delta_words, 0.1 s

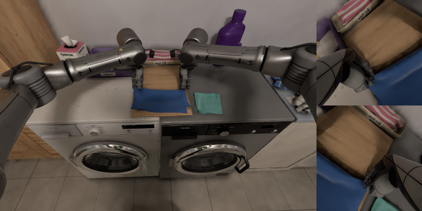R 123 508 560, 0 89 -45, -1 45 89, 0, tips 19 49 131, 25 58 135, 6 59 134, -11 55 132. L -94 508 559, 0 89 -45, 0 -45 -89, 0, tips 18 -48 132, 24 -62 135, 7 -61 135, -11 -57 131. Base. Head 0 49. Camera 552, 0 76 65, 100 0 0

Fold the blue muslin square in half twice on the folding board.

R down 5 away 17 tipaway 1t500511495i498492496m500496498r500500500 L down 7 away 17 tipaway 1t501489495i499509497m500505498 B500500500
